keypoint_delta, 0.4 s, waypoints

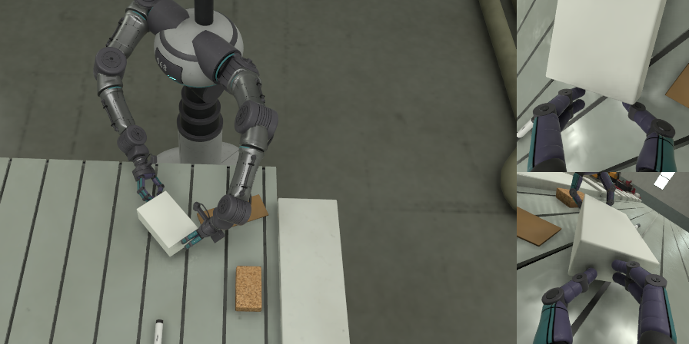R -174 1388 865, 41 28 -86, -72 -48 -50, 14, tips 0 -11 94, 8 14 95, -8 14 96. L -71 1384 741, -57 82 -5, 59 45 67, 36, tips 0 25 96, 8 -22 97, -8 -23 97. Camera 1447, 6 82 57, 100 -7 0

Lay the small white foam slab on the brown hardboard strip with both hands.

R509498501513507510494494495t500491502i500505503m500502500 L507497505496498498502503503t500499501i500500500m500500500
